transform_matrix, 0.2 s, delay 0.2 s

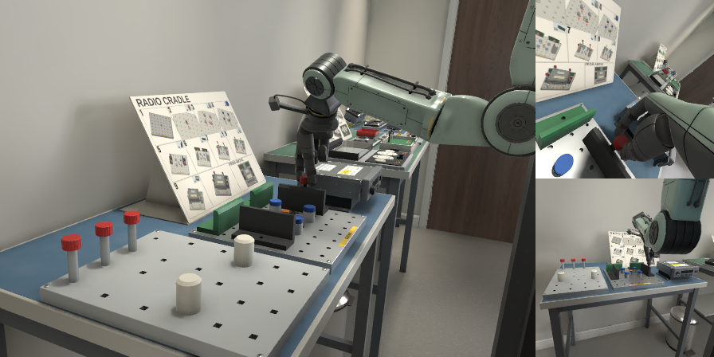R 213 -453 920, -1 -1 -100, -50 -87 2, 0, tips 6 42 150, 34 70 150, 8 54 84, -13 50 74. Base. Camera 737 384 1157, -44 -87 -24, -90 44 5
matrix: 0.866 -0.499 -0.008 0.213 -0.500 -0.866 -0.013 -0.453 -0.001 0.015 -1.000 0.920; gripper: 0.000; thumb: 0.006 0.042 0.150; index: 0.034 0.070 0.150; middle: 0.008 0.054 0.084; ring: -0.013 0.050 0.074
base: 0.000 0.000 0.000

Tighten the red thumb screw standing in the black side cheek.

matrix: 0.866 -0.500 -0.008 0.214 -0.500 -0.866 -0.011 -0.454 -0.002 0.014 -1.000 0.920; thumb: 0.023 0.054 0.145; index: 0.027 0.059 0.145; ring: -0.013 0.050 0.073
